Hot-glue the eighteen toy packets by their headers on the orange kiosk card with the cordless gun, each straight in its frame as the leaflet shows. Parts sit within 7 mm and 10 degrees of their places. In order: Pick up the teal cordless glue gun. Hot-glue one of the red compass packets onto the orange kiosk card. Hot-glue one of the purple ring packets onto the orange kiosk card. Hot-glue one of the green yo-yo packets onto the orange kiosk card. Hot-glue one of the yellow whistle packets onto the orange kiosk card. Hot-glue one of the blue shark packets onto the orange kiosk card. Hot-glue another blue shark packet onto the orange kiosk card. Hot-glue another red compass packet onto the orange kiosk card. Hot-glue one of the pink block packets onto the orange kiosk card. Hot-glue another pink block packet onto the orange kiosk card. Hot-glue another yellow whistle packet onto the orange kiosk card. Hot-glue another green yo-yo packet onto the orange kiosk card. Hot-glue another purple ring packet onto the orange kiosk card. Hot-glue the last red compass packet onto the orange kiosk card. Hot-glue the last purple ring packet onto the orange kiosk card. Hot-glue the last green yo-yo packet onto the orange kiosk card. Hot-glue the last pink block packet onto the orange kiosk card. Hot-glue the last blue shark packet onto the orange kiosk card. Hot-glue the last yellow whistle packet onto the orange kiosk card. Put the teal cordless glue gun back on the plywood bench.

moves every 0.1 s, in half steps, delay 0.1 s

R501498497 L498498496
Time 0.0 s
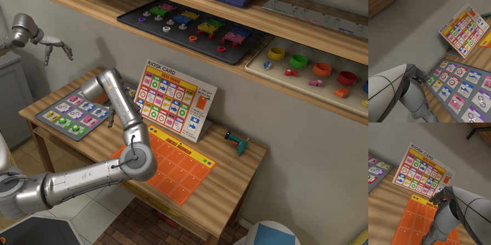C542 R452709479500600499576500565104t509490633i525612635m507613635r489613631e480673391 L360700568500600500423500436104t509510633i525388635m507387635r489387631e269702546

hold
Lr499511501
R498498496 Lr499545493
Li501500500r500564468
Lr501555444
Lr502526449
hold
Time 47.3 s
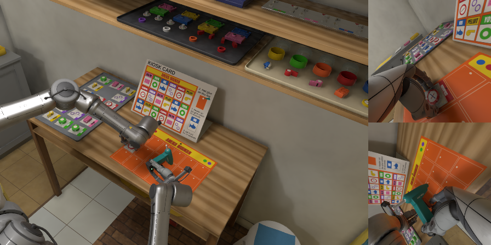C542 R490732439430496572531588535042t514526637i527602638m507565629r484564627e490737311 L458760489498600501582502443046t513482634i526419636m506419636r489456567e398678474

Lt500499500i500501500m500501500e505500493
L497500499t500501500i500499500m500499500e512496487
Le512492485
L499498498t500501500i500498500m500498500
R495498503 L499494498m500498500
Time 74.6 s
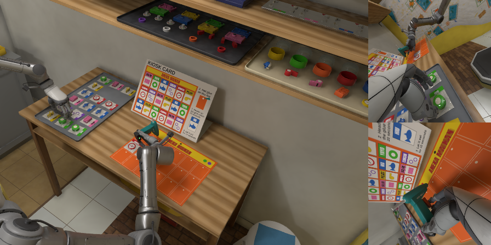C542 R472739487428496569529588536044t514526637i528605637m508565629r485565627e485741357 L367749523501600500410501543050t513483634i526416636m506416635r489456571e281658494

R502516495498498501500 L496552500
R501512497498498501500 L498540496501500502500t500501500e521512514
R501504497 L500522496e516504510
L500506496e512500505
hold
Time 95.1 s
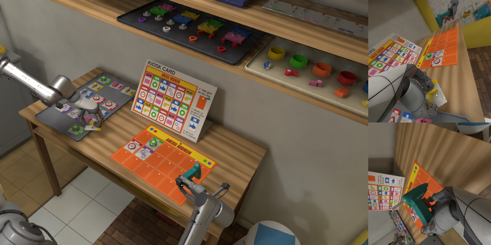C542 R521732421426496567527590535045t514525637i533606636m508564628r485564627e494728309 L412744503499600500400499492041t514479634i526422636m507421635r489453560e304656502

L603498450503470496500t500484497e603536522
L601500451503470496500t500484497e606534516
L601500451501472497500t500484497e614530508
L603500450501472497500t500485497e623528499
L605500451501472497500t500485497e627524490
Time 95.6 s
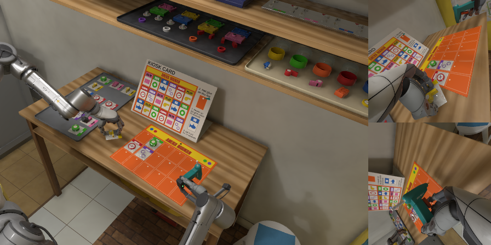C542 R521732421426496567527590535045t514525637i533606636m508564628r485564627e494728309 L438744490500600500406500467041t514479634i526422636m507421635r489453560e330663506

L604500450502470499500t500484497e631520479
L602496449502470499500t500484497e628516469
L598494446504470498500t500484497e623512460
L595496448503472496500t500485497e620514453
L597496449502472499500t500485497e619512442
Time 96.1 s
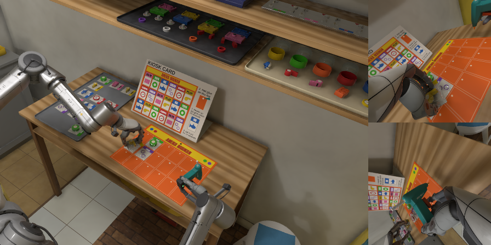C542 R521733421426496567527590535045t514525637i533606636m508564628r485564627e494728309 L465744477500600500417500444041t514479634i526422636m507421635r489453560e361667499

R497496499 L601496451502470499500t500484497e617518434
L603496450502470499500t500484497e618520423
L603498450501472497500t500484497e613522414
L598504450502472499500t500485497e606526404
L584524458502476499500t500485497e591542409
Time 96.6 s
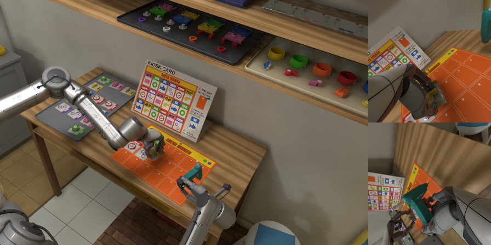C542 R522732420426496567527590535045t514525637i533606636m508564628r485564627e494728309 L491744464500600499434499425041t514479634i526422636m507421635r489453560e390670482

L564546468503480496500t500484497m500507498e572552421
L535558485503488496500t500484497
L512554496t500484497
L499532503t500485497
L496512500t500485497
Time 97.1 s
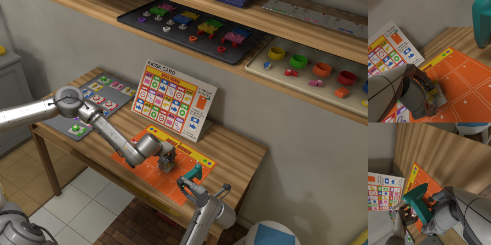C542 R522732421426496567527590535045t514525637i533606636m508564628r485564627e494728309 L502756459500600500443500418041t514479634i526422636m507421635r489453560e404680466

L497500499t500484497
Lt500484497
Lt500484497
Lt500485497
R494496501 L495496503t500485497
R495496503 Lt500484497
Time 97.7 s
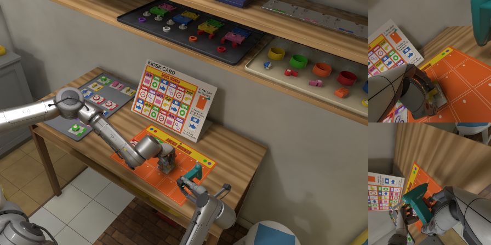C542 R522732420426496567527590535045t514525637i533606636m508564628r485564627e494728309 L502757459501600501443501418041t514479634i526422636m507421635r489453560e404682466

L495498503t500484497
L496498500t500484497
Lt500485497
Lt500485497
L496502500t500484497
L495508503500498500500t500484497
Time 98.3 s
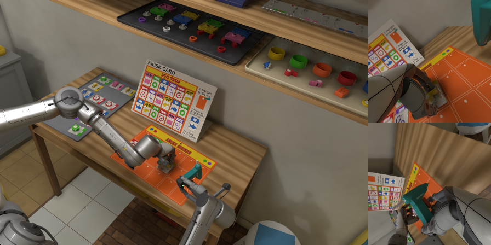C542 R521732421426496567527590535045t514525637i533607636m508564628r485564627e494728309 L502756459501600501443501418041t514479634i526422636m507421635r489453560e404682467

L494514505t500484497
L496514504500498500500t500485497
L496510502t500485497
L498506501t500484497
L498504501t500484497
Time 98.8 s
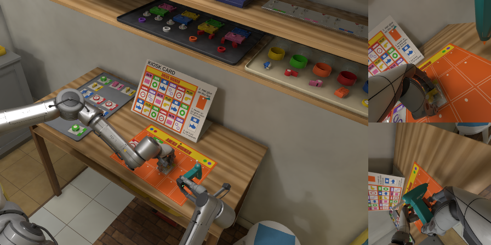C542 R521732421426496567527590535045t514525637i533607636m508564628r485564627e494728309 L502760460500600501444501417041t514479634i526422636m507421635r489453560e404684466

Lt500485497
Lt500485497
Lt501484497
Lt501484497
Lt500491499i499504499m500504499
L497502499t500499500i500501500m500501500
Lt500501500i500499500m500499500
L496502497
Lt500501500i500498500m500499500
L496500497i500498500m500498500
L496492497t499504500i500494500m500495500
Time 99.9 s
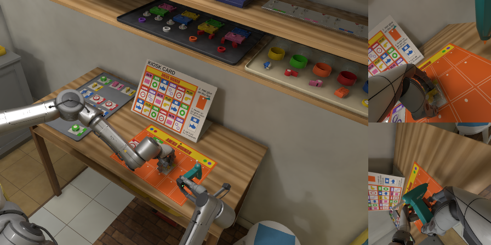C542 R521732421426496567527590535045t514525637i533607636m508564628r485564627e494728309 L502760460501600501444501417045t513482634i526421636m507420635r489453560e404685466

L496474497i500491500m500494500r500502505
R486496503 L494452501t500502500i500494500m500496500r500503507e498468501
R464496514 L487428509500504500500i500498500r500503507
R443498524 L467424523500510500500i500501500r500501505
R424496536 L439440549498520501500r500501504
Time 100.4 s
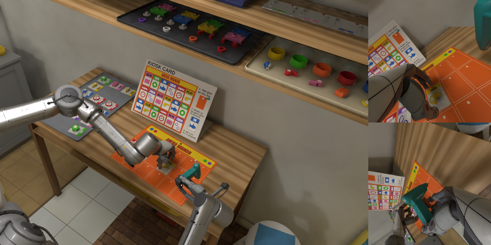C542 R519732422426496567527590535045t514525637i533607636m508564628r485564627e494729308 L501752460501600501443501418055t513485634i526413636m507414635r489456567e403678468

R413496541 L418468568498528501500r500500503e413470589
R409498546 L409484577498532501500e403474587
R410502543 L406494576498532501500
R410502539 L405500575498532501500
R410500539 L404500575498532501500e388496566
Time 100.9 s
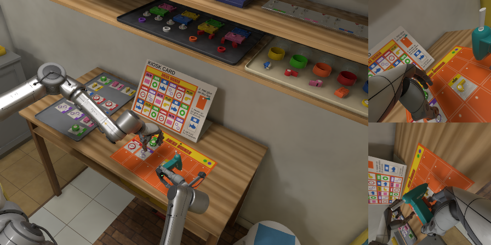C542 R498733433426496567527590535045t514525637i533607636m508564628r485564627e492733309 L483743476501600501426501433054t513484634i526414636m507414635r489456571e381670489

R409498541 L405502577500532500500e387490555
R409494546 L405500579500534500500
R409494546 L404500580499534503500
R410496543 L404500580499532503500
R412498542 L405500577498532501500e403482517
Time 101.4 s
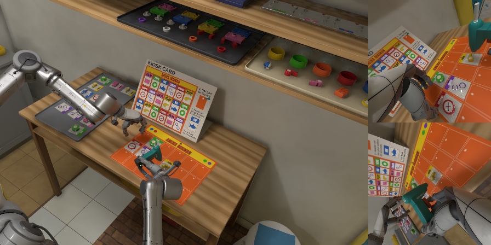C542 R476733444426496567527590535045t514525637i533607636m509564629r485564627e490738316 L460744496501600501410501457054t513484634i526414636m507414635r489456571e352667503

R412498542 L406498576498532501500e411476509
R412496542 L406496576500532500500e420470502
R411496541 L408498575500532500500
R410498539 L408498575500532500500
R412500538 L408498575500532500500
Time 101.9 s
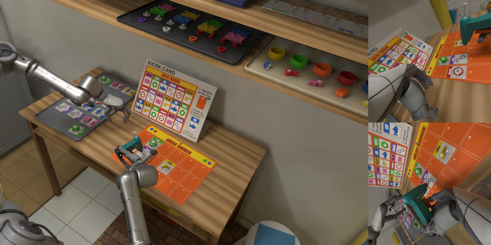C542 R454732456426496567527590535045t514525637i533607636m509564629r485564627e487746329 L437744516501600501401501485054t513484634i526414636m507414635r489456571e328661505

R414506539 L408498575499532503500
R429518533 L409500573499532503500
R456532520 L409500573499534503500
R481534507 L409498573499534503500e470544504
R497520499 L410498570499534503500e487538505
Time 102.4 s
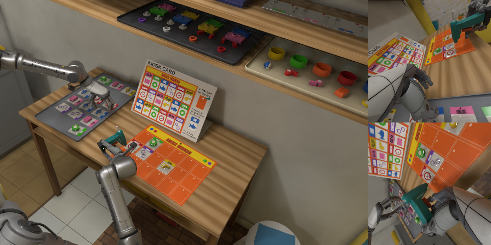C542 R435736465426496567527590535045t514525637i533607636m509564629r485564627e479754342 L414744536501600501401501513054t513484634i526414636m507414635r489456571e313666506

L412500569499532503500e498536505
L414502570499532503500e512536505
L423508561498528501500e522538509
L444522544499522503500e529538508
L465528524499514503500e528530506
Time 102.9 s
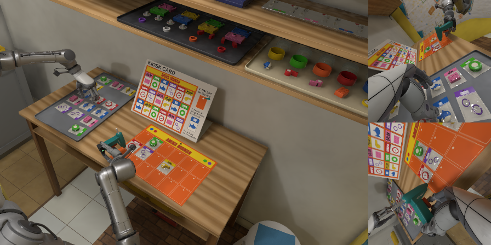C542 R435739465426496567527590535045t514525637i533607636m509564629r485564627e478755342 L392744555502600500408502539054t513484634i526414636m507414635r489456571e310675507

L486518507
hold
hold
hold
hold
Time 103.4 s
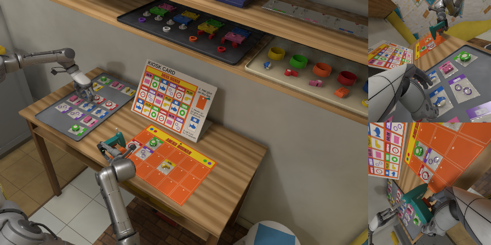C542 R435739465426496567527590535045t514525637i533607636m509564629r485564627e478755342 L388748558501600500411501545054t513484634i526414636m507414635r489456571e313678507

hold
R502498495 L504496494
hold
hold
L499498498
hold
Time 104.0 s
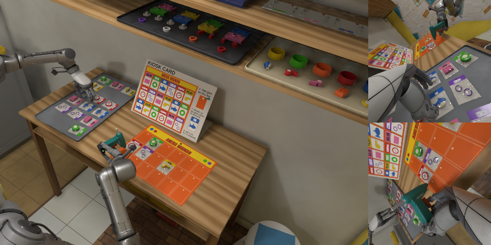C542 R435739465426496567527590535045t514525637i533607636m509564629r485564627e478755341 L388748558501600500411501545054t513484634i526414636m507414635r489456571e313678507

R499500498 L499504498
R498506501500498500500 L496524502
R497514504 L494546505
R499516503 L496552504
R500512500 L496542500
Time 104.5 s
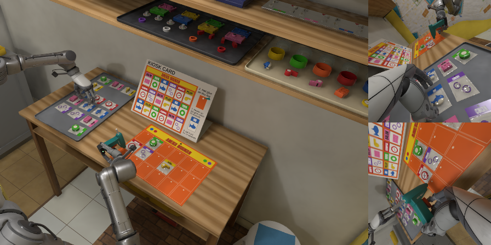C542 R435741465425496566527590535045t514525637i533607636m509564629r485564627e477756342 L388753559501600499411501545054t513484634i526414636m507414635r489456571e314681508

R501504497 L498520496503500501500
hold
hold
hold
Rt504523495i492510497
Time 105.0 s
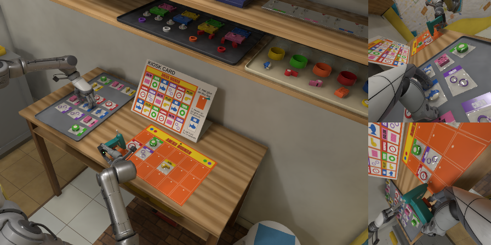C542 R435743466425496567527590535045t514525637i533607636m509564629r485564627e477756341 L387759559500600500411500545054t513484634i526414636m507414635r489456571e315684508

Rt506531492i493501500
Rt507536490i495480504
Rt508541488i503479504
Rt508541489i503479503
Ri500479500
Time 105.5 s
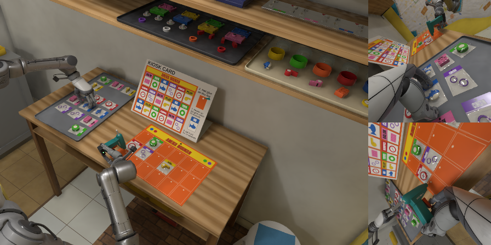C542 R435743466425496567527590535040t514524637i528594639m508563628r485563626e477756341 L387759559500600500411500545054t513484634i526414636m507414635r489456571e315684508

Ri499479499
Ri498480498
Rt508541489i498480497
hold
hold
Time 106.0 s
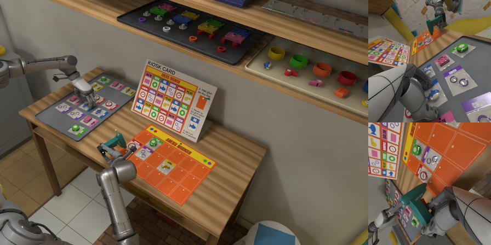C542 R435743466425496567527590535032t513522637i530577640m509561628r485562626e477756341 L387759559500600500411500545054t513484634i526414636m507414635r489456571e315684508

L500498496t501496500i500504500m500503500
Lt501493500i500507500m500507500
L501496497t502490500i500505500m500510500
L501492497t501496500i500506500m500505500
L501484497t500500499i499501500m499500500
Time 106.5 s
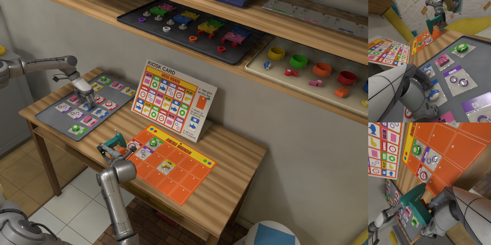C542 R435743466425496567527590535031t513520637i530575640m508560627r485561626e477756341 L387759559500600500411500545044t514480634i526419636m507420635r489456571e314684508

L498472496t500494499i499504499m499502499r500500499
L498454496t501488498i499505499m500505498r500500497e504476500
L498440496t501485498i500507499m500507498
L500436496t501486498r500500497
L499444494t501485498i499508499r500500497
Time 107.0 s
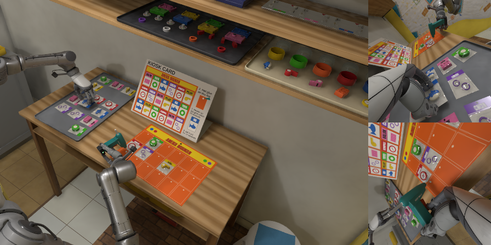C542 R435743466425496567527590535031t513520637i530575640m508560627r485561626e477757341 L387751559500600501411500545042t514479634i526420635m507420635r489456569e313679508

L500466496t501486497m500507498r500500497
Lt501486497r500499497
Lt500486497r500499497
Lt500486497r500499497
Rt505527494i500499500 Lt500486497r500499497
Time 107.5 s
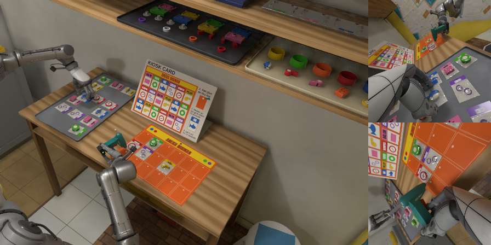C542 R435743466425496567527590535031t513520637i530575640m508560627r485561626e477757341 L387744559500600500411500545042t514478634i526421636m507420635r489455564e312676507

Rt506534492i500505500 Lt500486497
Rt508541490i497516500 Lt500486497r500499498
Rt508543488i495517499 Lt500486498r500499499
Rt508543488i494517499r503487493 Lt500486498
Rt508544487i492517497 Lt500486498
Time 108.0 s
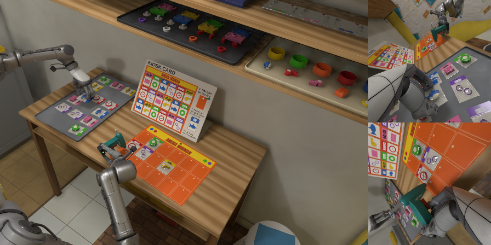C542 R435743466425496567527590535037t514522637i527588640m508561628r485562626e477757341 L387744559500600500411500545042t514478634i526421636m507420635r489454561e312676507

Ri497516497 Lt500485497
Rt508544486i503516496 Lt500485497
Lt500485497
Lt500486497
Lt500486497
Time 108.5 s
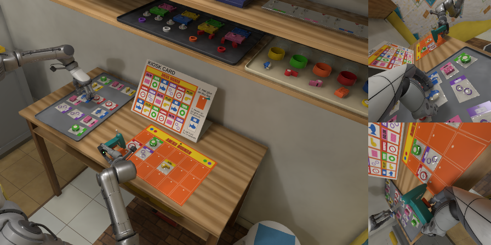C542 R435743466425496567527590535045t514524637i526605637m508563628r486564626e477757341 L387744559500600500411500545042t514479634i526421636m507421635r489454560e312676507

Lt500486497
Lt500486497
R499494498 L502496495t500486498
R499478498 L511496481500494500500t500486498
R504460496 L523494466500486500500t499486498
R521450489 L538494447500476500500t499485497
R545454482 L548494431500468500500t499485497e474470493
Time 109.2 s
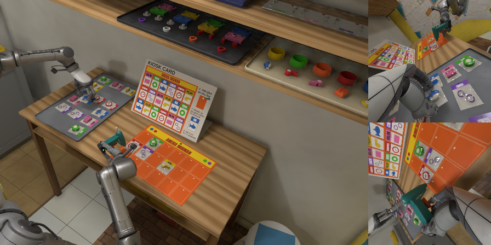C542 R435738466425496567527590535045t514524637i526606637m508564628r486564626e478755342 L390744555500600500408500539042t514479634i525421636m507421635r489454560e310675507

R565468474 L558496419500464500500t499485497e477462489
R578486468 L562496415502462499500t499486497e488458490
R583498465 L565498411501460497500t499486497e500456491
R584498467 L562498410501460497500t499486497e512458494
R582496468 L561498411501460497500t499486497
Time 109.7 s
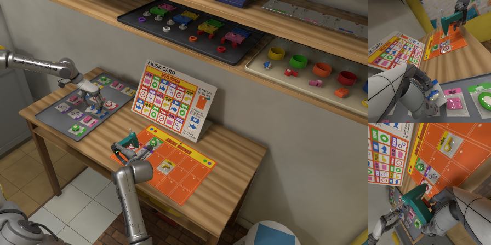C542 R453733459425496567527590535045t514524637i526606637m508564628r486564626e486747334 L405744535500600500400500507042t514479634i525421636m507421635r489454560e305665504

R577498470 L561498411499460498500t499486498
R564498477 L562498410499462498500t499486498i500507499
R547496483 L561498411501462497500t499486498
R527496491 L560498414501460497500t499485497
L558496415501458497500t499485497
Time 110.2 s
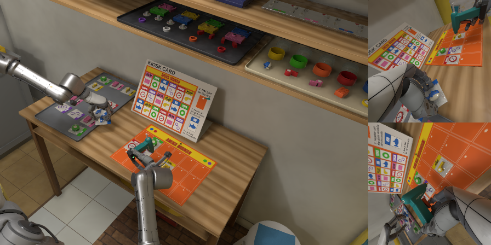C542 R470733453425496566527590535045t514524637i526606637m508564628r486564626e490740325 L420744513499600500404500473042t514479634i526421636m507421635r489454560e311661504

R499498498 L561496413501460497500t499485497
L561496413499460498500t499486497e589520509
L561496413499460498500t499486497e604508501
L560496414500460500500t499486497
L561500413500460500500t499486497
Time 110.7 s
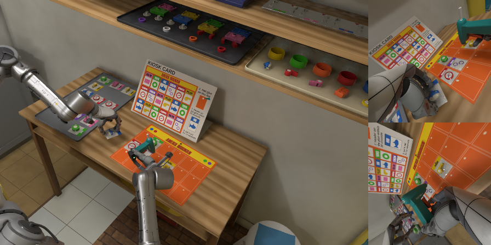C542 R470733453425496567527590535045t514524637i526606637m508564628r486564626e491740324 L435743492501600500420501440042t514479634i526421636m507421635r489454560e330667507

L561506416500462500500t499486497
L553526424500466500500t499486497e621526473
L544546435503470501500t499486498e610532469
L525558461502482499500t499486498
L508554485500494500500t499486498
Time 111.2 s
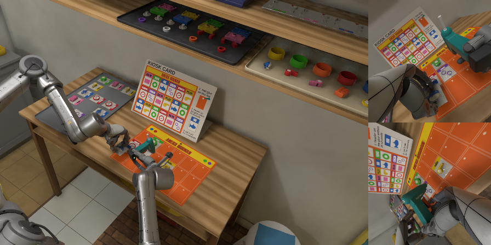C542 R470733452425496567527590535045t514524637i526606637m508564628r486564626e491740324 L449750473500600501441501419042t514479634i526421636m507421635r489454560e360672501

L496534500t499485497
L496512500500500500500t499485497
L497500499t499485497
Lt499486497m499507499
Lt499486497
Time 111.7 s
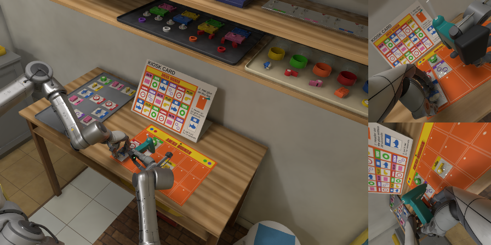C542 R470733452425496567527590535045t514524637i526606637m508564628r486564626e491740324 L449756472500600501442501418041t514479634i526421636m507421635r489454560e364678500

Lt499486497
R496498502 L496498502t499486497
R495498503 L495498503t499486497
L495498503t499486497
Lt499486497
